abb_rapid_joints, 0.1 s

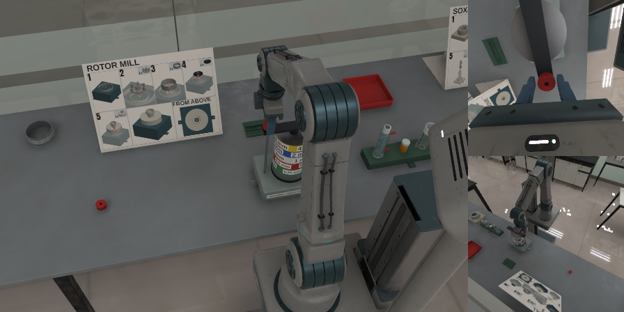R joints 90 10 0 111 0 59 -85, 60 -422 276, 0 0 -100, 9 100 0, 40. Torso joints 530. Base. Camera 333 424 1238, -12 -61 -78, -98 20 0
MoveAbsJ [90.2,9.8,0.3,111.3,-0.1,58.8,-84.6], vmax, fine, tool0;
g_MoveTo 40.4;
Set_torso [529.8];
Set_base [0.0,0.0,0.0];

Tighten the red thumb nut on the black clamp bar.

MoveAbsJ [92.1,9.9,2.4,111.3,-0.5,58.8,-110.2], vmax, fine, tool0;
